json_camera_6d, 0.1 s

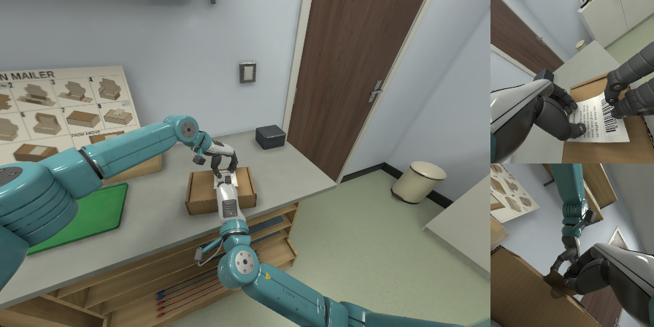R -61 74 499, -13 -17 98, -6 -98 -18, 0, tips 15 40 124, 21 51 125, 5 52 125. L -70 30 575, 1 78 63, -78 39 -48, 32, tips 16 -23 124, 21 -71 125, 4 -70 125. Base. Head -15 38. Camera 1343, 0 -78 -62
{"right": {"position": [-0.061, 0.074, 0.499], "rotation": [-0.990, 0.081, -0.117, -0.060, -0.982, -0.178], "gripper": 0.000, "thumb": [0.015, 0.040, 0.124], "index": [0.021, 0.051, 0.125], "middle": [0.005, 0.052, 0.125]}, "left": {"position": [-0.070, 0.030, 0.575], "rotation": [0.624, 0.486, -0.612, -0.781, 0.394, -0.484], "gripper": 0.032, "thumb": [0.016, -0.023, 0.124], "index": [0.021, -0.071, 0.125], "middle": [0.004, -0.070, 0.125]}, "base": [0.000, 0.000, 0.000], "head": [-0.267, 0.672]}

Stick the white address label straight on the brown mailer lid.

{"right": {"position": [-0.062, 0.069, 0.498], "rotation": [-0.990, 0.081, -0.117, -0.059, -0.982, -0.178], "gripper": 0.000, "thumb": [0.015, 0.039, 0.124], "index": [0.021, 0.052, 0.125], "middle": [0.005, 0.053, 0.125]}, "left": {"position": [-0.071, 0.034, 0.578], "rotation": [0.625, 0.485, -0.612, -0.781, 0.396, -0.483], "gripper": 0.032, "thumb": [0.015, -0.024, 0.124], "index": [0.021, -0.071, 0.125], "middle": [0.004, -0.071, 0.125]}, "base": [0.000, 0.000, 0.000], "head": [-0.267, 0.672]}
